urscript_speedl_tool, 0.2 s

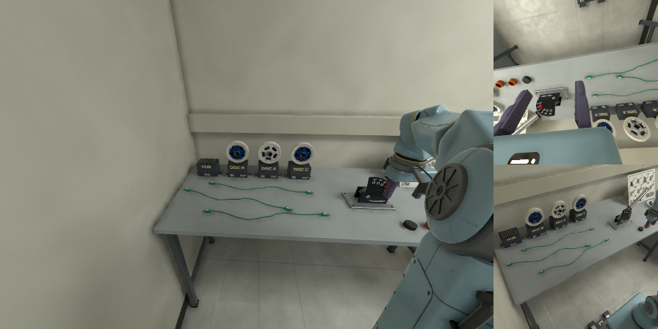R 408 309 373, 0 100 0, -100 0 1, 72. Base. Camera 625, 0 50 87, 100 0 0

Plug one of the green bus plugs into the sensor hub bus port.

speedl(in_tool([0.000, 0.000, 0.000, 0.00, 0.00, 0.00]), a=5)
rq_move(0)
set_base([0.064, -0.005, 0.40])
